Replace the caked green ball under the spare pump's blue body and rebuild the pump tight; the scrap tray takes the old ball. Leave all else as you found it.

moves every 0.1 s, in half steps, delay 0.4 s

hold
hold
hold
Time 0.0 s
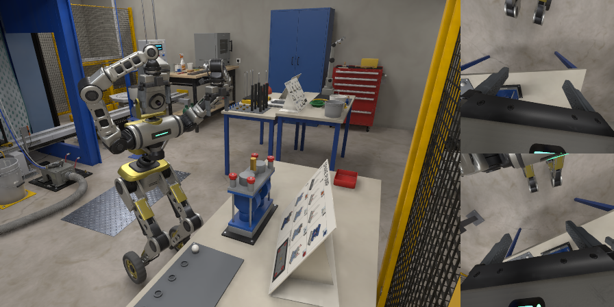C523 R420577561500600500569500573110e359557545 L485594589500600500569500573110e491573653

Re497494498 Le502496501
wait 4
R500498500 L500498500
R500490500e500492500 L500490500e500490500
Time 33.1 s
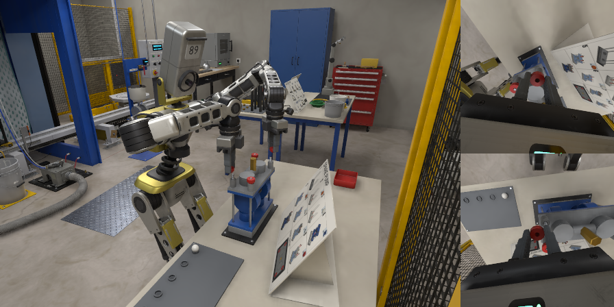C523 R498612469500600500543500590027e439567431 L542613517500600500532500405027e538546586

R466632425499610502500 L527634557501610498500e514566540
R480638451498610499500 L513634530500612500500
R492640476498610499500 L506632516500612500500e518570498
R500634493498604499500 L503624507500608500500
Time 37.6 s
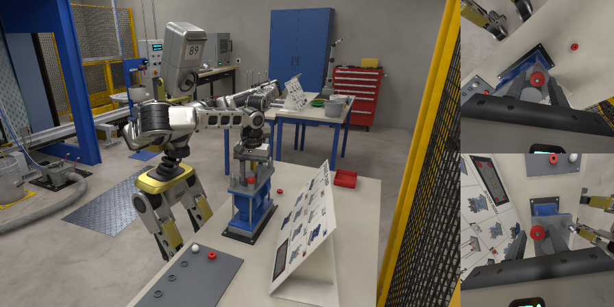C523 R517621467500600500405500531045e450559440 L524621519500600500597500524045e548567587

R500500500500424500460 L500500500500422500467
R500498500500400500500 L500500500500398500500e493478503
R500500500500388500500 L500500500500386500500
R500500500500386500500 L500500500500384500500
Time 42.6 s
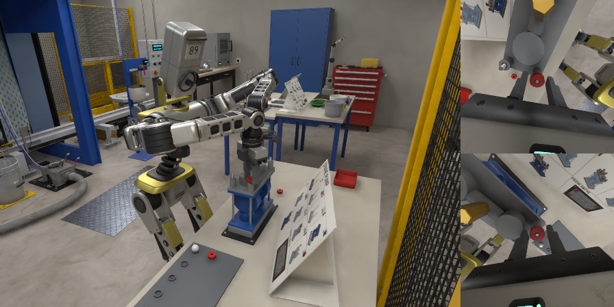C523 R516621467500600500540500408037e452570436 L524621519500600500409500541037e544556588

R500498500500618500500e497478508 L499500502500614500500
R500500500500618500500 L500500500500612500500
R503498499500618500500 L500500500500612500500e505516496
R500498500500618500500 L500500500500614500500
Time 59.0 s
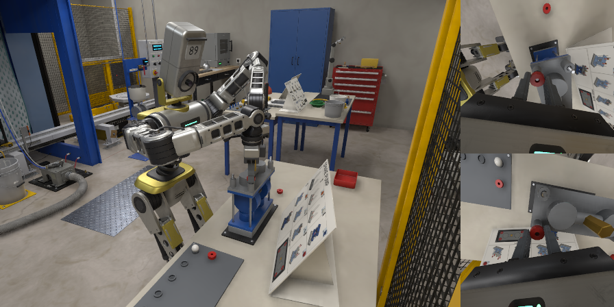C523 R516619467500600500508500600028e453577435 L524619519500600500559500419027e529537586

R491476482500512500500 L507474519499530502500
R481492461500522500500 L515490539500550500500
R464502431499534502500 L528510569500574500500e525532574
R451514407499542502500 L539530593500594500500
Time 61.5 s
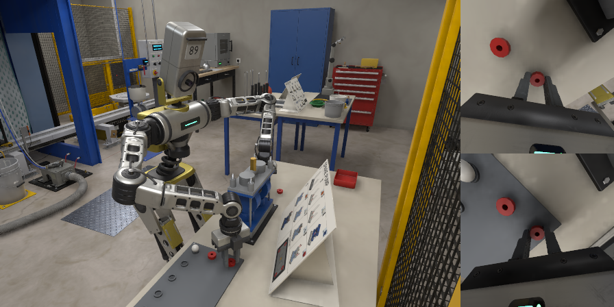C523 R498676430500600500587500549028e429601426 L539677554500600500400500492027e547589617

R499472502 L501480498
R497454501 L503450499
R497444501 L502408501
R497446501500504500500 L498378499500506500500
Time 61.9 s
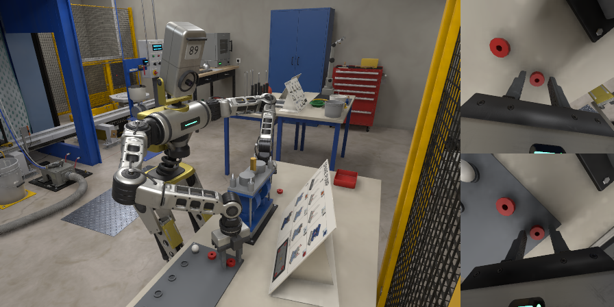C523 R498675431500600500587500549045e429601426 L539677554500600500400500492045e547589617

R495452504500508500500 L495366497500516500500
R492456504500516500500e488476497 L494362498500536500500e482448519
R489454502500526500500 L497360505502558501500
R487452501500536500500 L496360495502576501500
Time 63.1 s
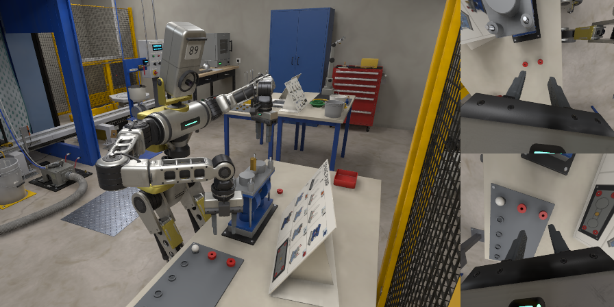C523 R493645432500600499600500502045e422590424 L534610539500600500444500583045e544564613

R489458505500532500500 L465500379498572499500
R491466503500522500500 L471506399498550499500
R494476501500512500500 L481516432497528501500
R499488502500506500500 L491532463497512501500
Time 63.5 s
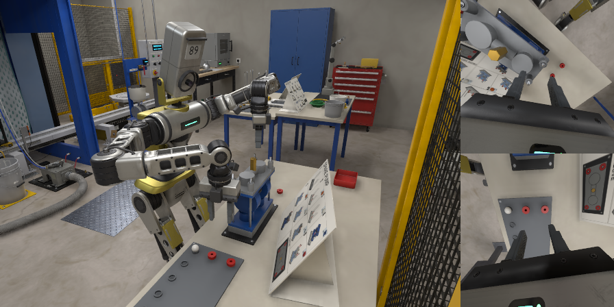C523 R491634433500600500595500468045e420586424 L526607512500600501514499599045e545559585

L498554484
R500498500 L501560496500502500500
L500548500
L500528500
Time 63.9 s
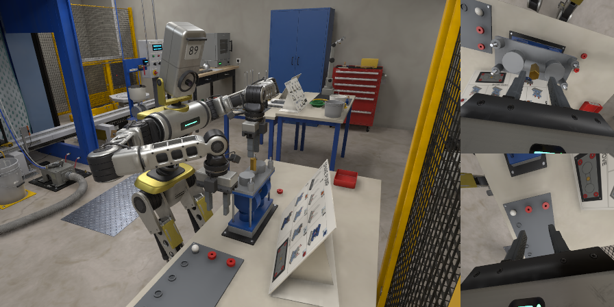C523 R489628433500600500589500455045e419584424 L520609494500600500545500590045e541561564

L499512502
L499504502
L500502500
hold
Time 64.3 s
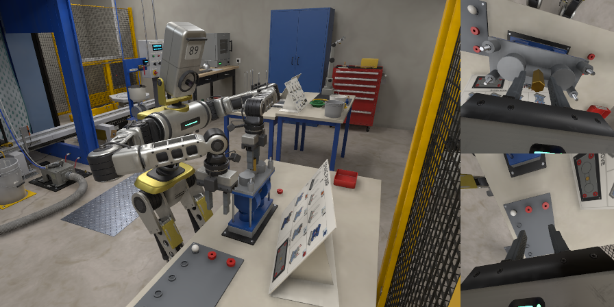C523 R489627433500600500589500454045e419583424 L520620493500600500546500589045e542567562

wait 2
R500500500500500500540 L500500500500500500460
R500500500500500500540 L500500500500500500460
R500500500500500500540 L500500500500500500473
R500500500500500500527
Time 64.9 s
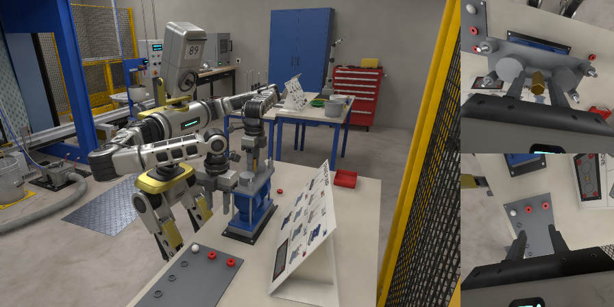C523 R489627433500600500589500454045e419583424 L520621493500600500546500589045e542567562

hold
hold
L500496500
L500490500e496488502
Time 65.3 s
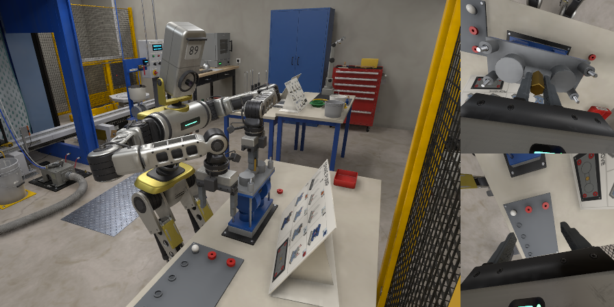C523 R489627433500600500589500454091e419583424 L520621493500600500546500589023e542567562

L500472500
L499452502
L501434503
L499430502
L499434502
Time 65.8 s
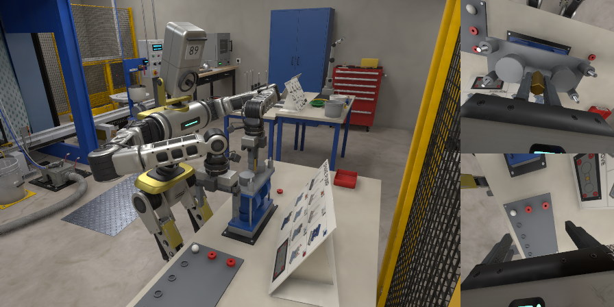C523 R489627433500600500589500454108e419584424 L520620493500600500546500589023e542567562

L502446501
L511462517
L526478544
L540490577
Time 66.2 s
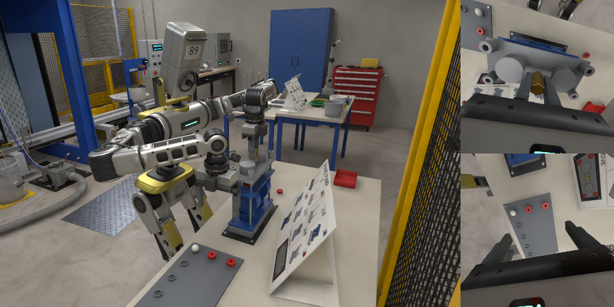C523 R489627433500600500589500454108e419584424 L520608493500600500546500589023e540561562

L552496606e532506608
R503500509 L560500619e528512624
R511500524 L565502623e520522626
R522502546 L565500623e509528624
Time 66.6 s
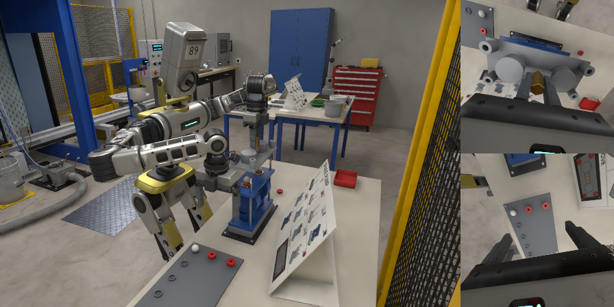C523 R489627433500600500589500454108e419584424 L523600498500600500546500589023e540558567

R536502569 L561496625e497530620
R543500586 L558494623e486530615
R542500593 L558496623e478534608
R542500593 L559500621e472536599
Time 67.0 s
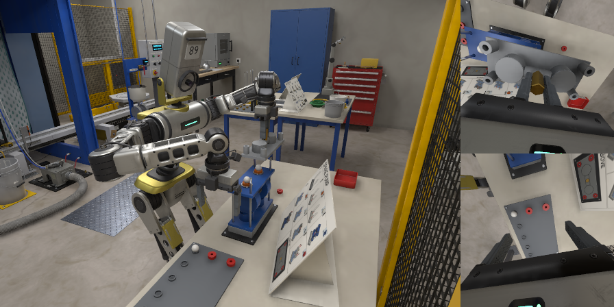C523 R490627435500600500589500454108e420583424 L535600522500600499546501589023e546561591

R546500590 L560504619e467540593
R548500590 L563532619e462548585
R548498590 L568572618e454558587
R547498591 L561606608
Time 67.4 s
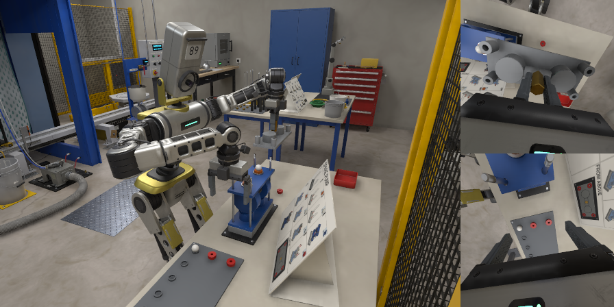C523 R499628452500600500589500454108e432582426 L548600548500600500546500589023e544568616

R546498593 L544622589
R543500586e569488551 L525626560
R539500574 L512624529
R531508552 L502624508
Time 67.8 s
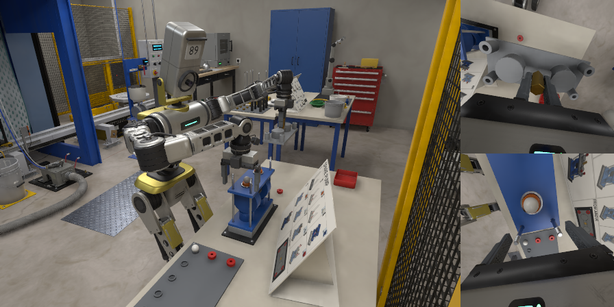C523 R510627474500600500589500454108e453580435 L563611576500600499546501589023e533582640

R515522524 L496628499
R504532505 L493618496
R498536499 L495596497
R498530499 L499562497
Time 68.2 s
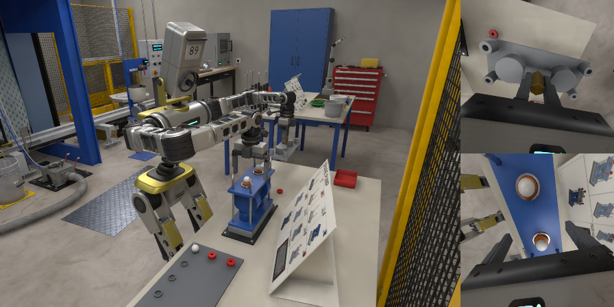C523 R518627490500600499589500454108e464578443 L568634587500600500546500589023e527588646

L503526499
R498504499 L504504498
R498500499
hold
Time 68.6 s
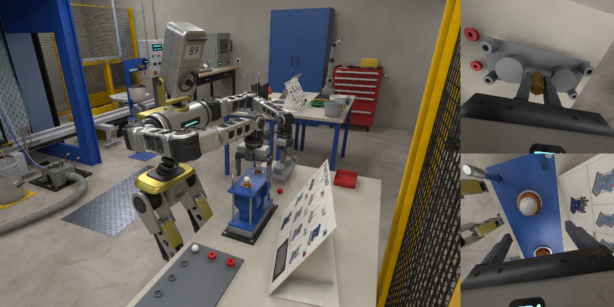C523 R520633493500600500589500454108e467581445 L567659587500600500546500589023e527591646

hold
R500504500 L500500500
R498512499 L501504498
R499520497 L501512498
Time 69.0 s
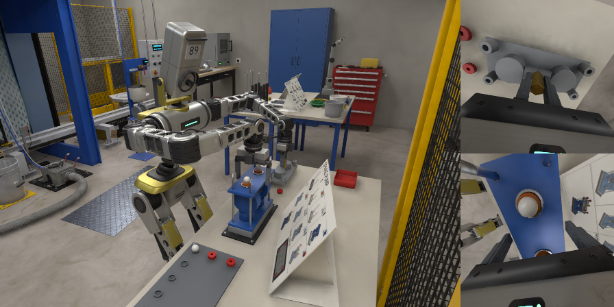C523 R520635493500600500589500454108e467582445 L567663587500600500546500589023e528591645

R498524496 L500516500
R498520499 L499516502
R497512501 L499510502
L500504500
hold
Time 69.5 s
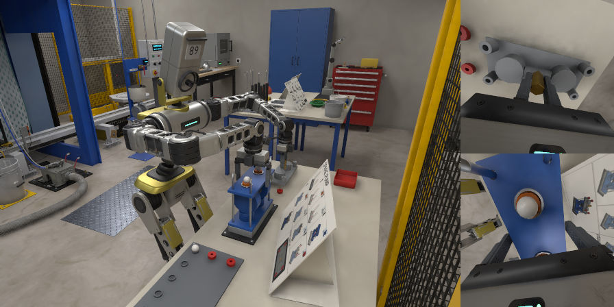C523 R520638493500600500589499454108e467583444 L567665587500600500546500589023e529592645

hold
L500498500
hold
hold
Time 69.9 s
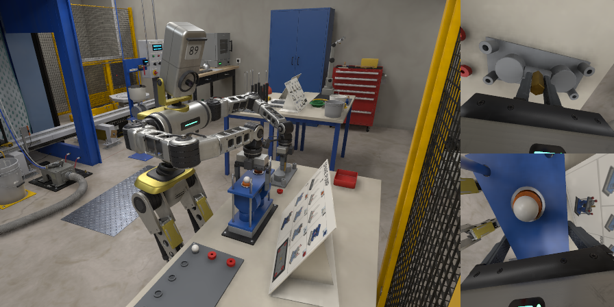C523 R520641493500600500589500454108e466585444 L567667587500600500546500589023e529592644

hold
R500500500500500500460 L500500500500500500518
R500500500500500500460
R499500502502500501490
R499500502500500500490
R499498502500500500490 L500498500
R501494503 L500492500
R501480503 L503478499
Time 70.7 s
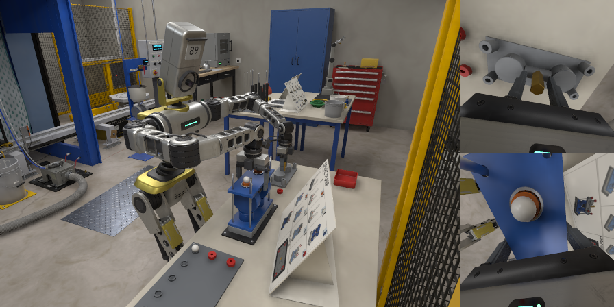C523 R520640493500600500589500454096e467585444 L567667587500600500546500589041e529592644

R502454501 L502454501
R503424502 L499436497
R502406501 L492432487
R502394501 L486438474
R499392502 L480444458
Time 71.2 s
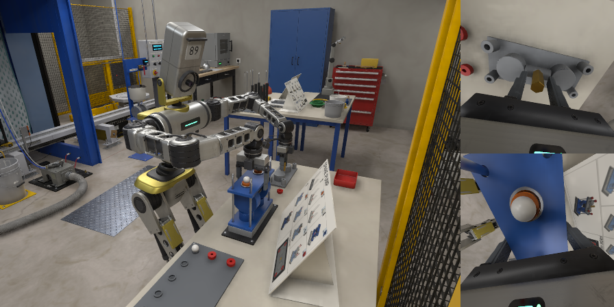C523 R520640493500600500589500454096e467584444 L568665586500600500546500589041e529592645

R497396501 L475448447
R497402501e491446513 L471450442
R497404501e486434517 L469450441
R496400499e482422524 L469452446
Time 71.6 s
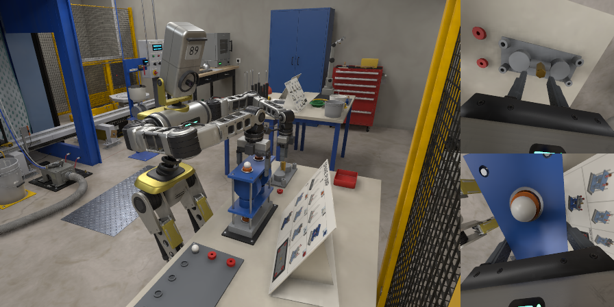C523 R520623493500600500589500454096e467576446 L567652584500600500546500589041e528590645

R497402498e481424528 L471452450
R500412500502500501500e482434531 L472452448
R499432494e484454523 L473452446
R491458482e481474504 L473450446
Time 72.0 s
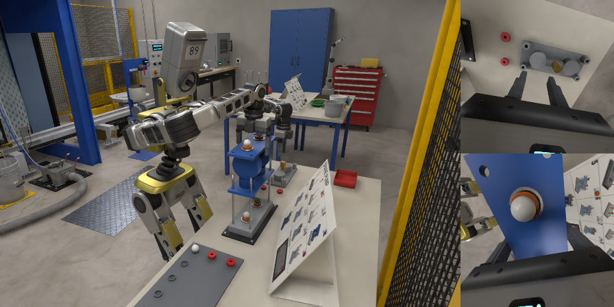C523 R520603493500600500589500454096e465564449 L561640572500600500546500589041e534588639

R479478460e463480483 L474448445e525468452
R463488430e444488461 L473450443
R451488405e433502446 L471452442
R445488391e426508446 L472454438
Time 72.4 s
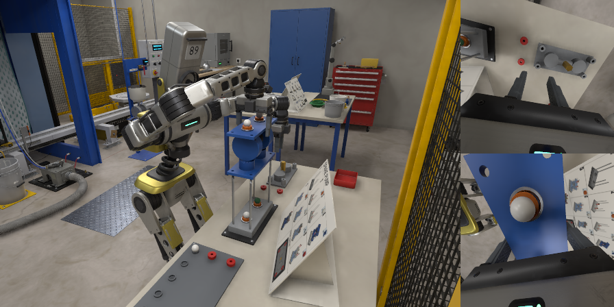C523 R520586493500600501589501455096e462551454 L555630560500600500546500589041e540584630

R444490389e418504453 L469462431
R443492387e420506458 L462476424
R443492390e424508466 L452490417
R446492394e430506475 L447496410497500498500
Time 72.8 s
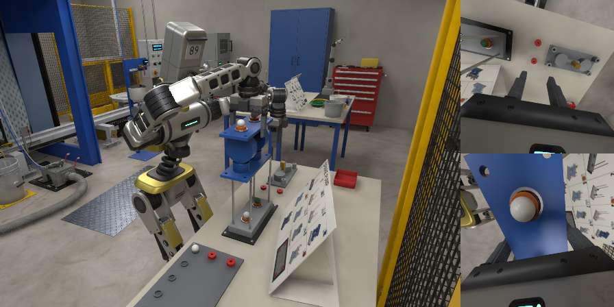C523 R511584476500600501589500455096e447550444 L549618546500600500546500589041e546576615

R446492397e436508481 L445494406494500494500
R443490395e437506487 L447494407493500486500
R441492391e443510488 L448496405488500478500
R442498389e451518487 L446498404482500469500
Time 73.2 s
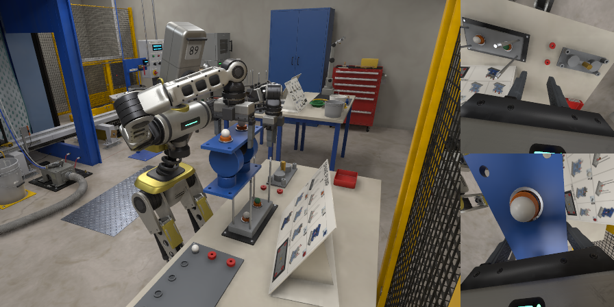C523 R501584454500600501589500454096e434552437 L541614532500600501546499589041e549572602

R443514390e455530485 L447506410479500462500
R443546390e457540481 L451522422477500458500
R448574398e456548483 L460548445477500458500
R456594415e463552483 L472574474478502461500
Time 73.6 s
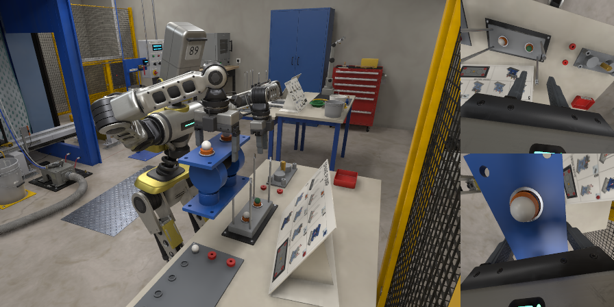C523 R487585428500600501589500455096e418555432 L528613509513599494545499589041e546565577

R468602443e468550486 L481592499480502465500
R483606474e472542491 L484596509484500473500
R495606497e481540492 L484596509491500482500
R501610506e488540492 L487592508494500491500
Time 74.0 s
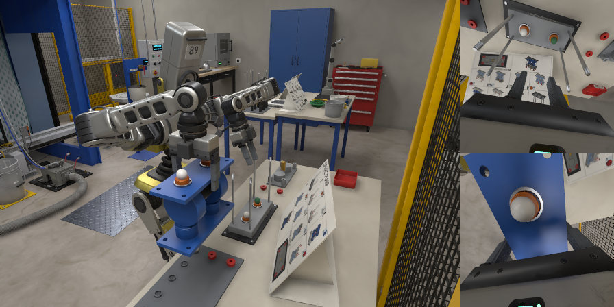C523 R475598405500600500589500454096e409566428 L519620493542589480545499589041e540562560

R504606508e494534494 L492578509
R504590505e501526496 L496548507498500499500
R503566502e504516498 L499520504
R501534498 L501506503
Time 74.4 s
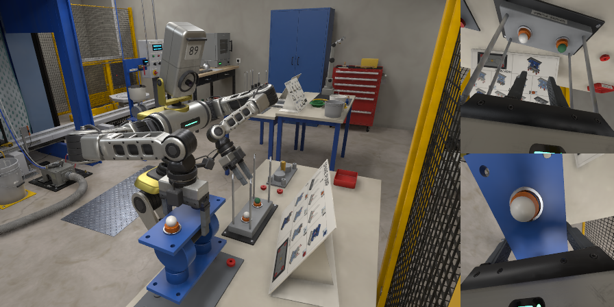C523 R471623399500600500589500454096e404575426 L516641494557577472545500589041e537571550

R502510501
hold
hold
hold
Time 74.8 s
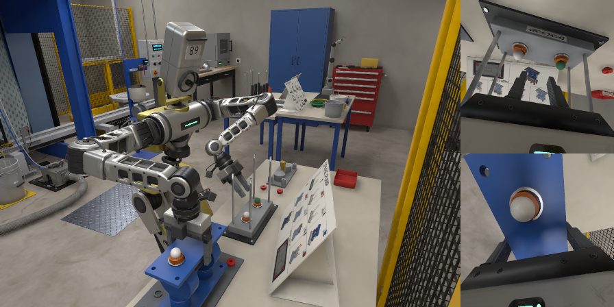C523 R472643399500600500589500454096e405580425 L515650495557576471545500589041e536575548

hold
hold
R501488503 L501498503
hold
hold
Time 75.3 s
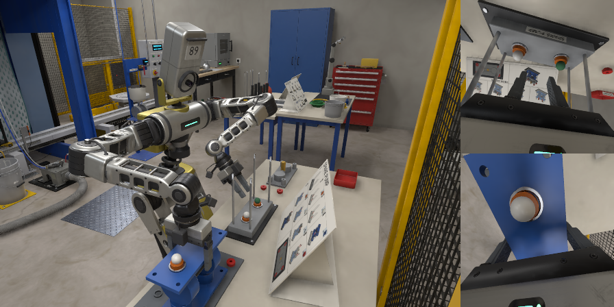C523 R472644399500600500589500454096e405580425 L515650495557577471545500589041e537575548

L499498502
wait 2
L504502505500496500500
R500494500 L509506508500488500500
R500500500 L521514519500470500500
R502506501 L532522531500450500500
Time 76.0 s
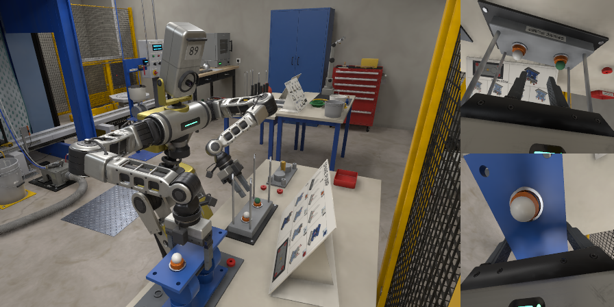C523 R472644400500600500589500454096e405580425 L515650495557577471545500589041e537575548

R502510501 L539528538500438500500
R502508501 L540528541500434500500
R501502503 L534528532500448500500
L524530521500468500500
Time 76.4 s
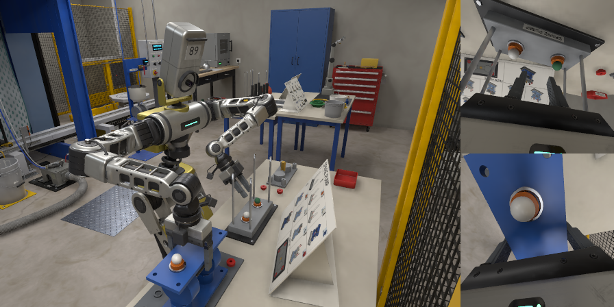C523 R472644399500600500589500454096e405580425 L517651497560577477535500594041e537577547

L517530511500486500500
R499492502 L509526504
L506520502
L503514502
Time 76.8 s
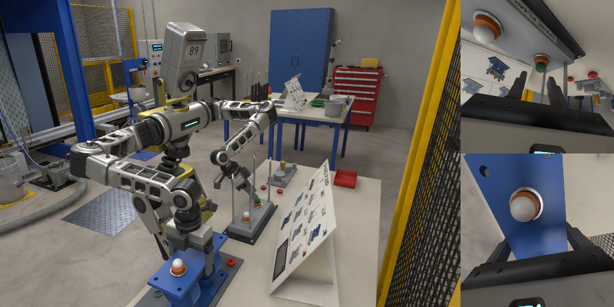C523 R472648399500600500589500454096e406581425 L525657505564577505492500600041e537584547

L502508501
L502502501
L500500500
hold
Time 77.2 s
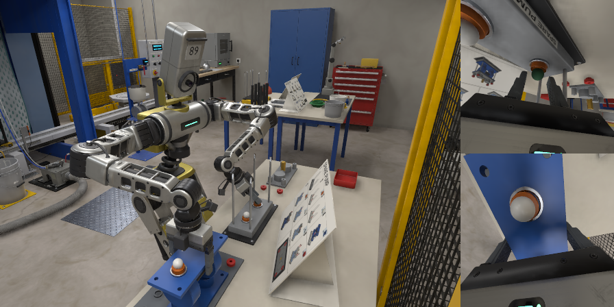C523 R472648400500600500589500454096e406581425 L528663506563577509486500599041e538587547

L500500500
hold
R499500502500500500514 L500500500500500500477
R499500502500500500512
hold
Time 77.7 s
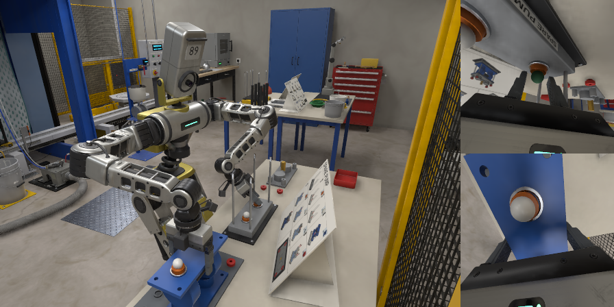C523 R472648400500600500589500454096e406581425 L528664506563577509486500599041e538588547

L500500500
hold
R498496499 L502492501498500499494
R498486499 L502484501
R498462499 L499470502500500500500
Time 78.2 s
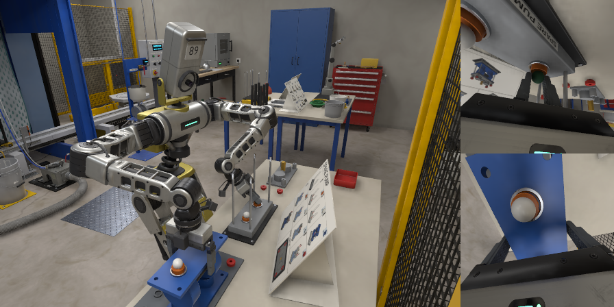C523 R473648400500600500589500454108e406581425 L528664506563577509486500599023e538588547

R498438499 L494454501
R497424501 L494426501
R498424503500498500500 L493400500e490420508
R496442521500486500500 L492382497e478384512
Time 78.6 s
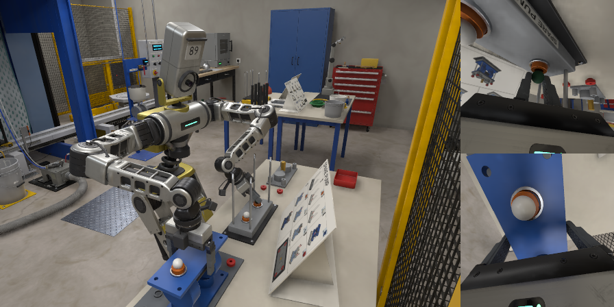C523 R472646400500600500589500454108e405580425 L529662506564577508486501599023e538586548

R494466544500474500500 L491374496e469380518
R494490563500452500500 L494372498e468392529
R497504573500432500500 L501376503e471406541
R500508579500414500500 L517404514e478424550
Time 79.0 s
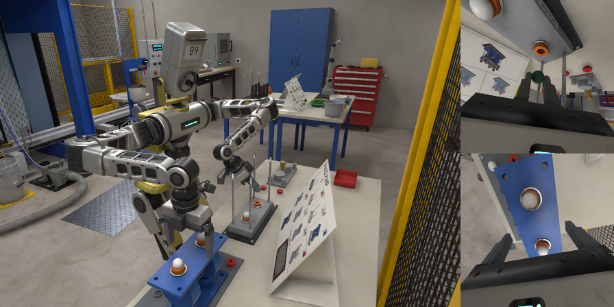C523 R472632400500600500589500455108e404578426 L528648506564577508486500599023e538576549

R501506582502404501500 L537436527e497452558
R500504584502400501500 L570472547501502498500e526482577
R497504587500402500500 L599502564502506497500e544506596
R496506589500408500500 L614518574501508496500e547520610
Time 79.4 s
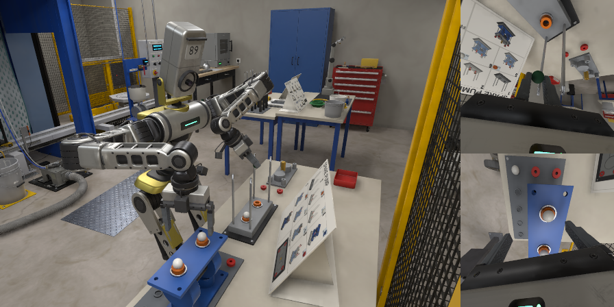C523 R471628412501600500599499487108e400577426 L526621506564577508486500599023e532553555

R497506587502420501500 L615518576501508496500e546536619
R497522570502440501500 L611514579501510496500
R498542549502462501500 L612514581501510496500
R499560526500480500500e509506497 L613512580499510494500
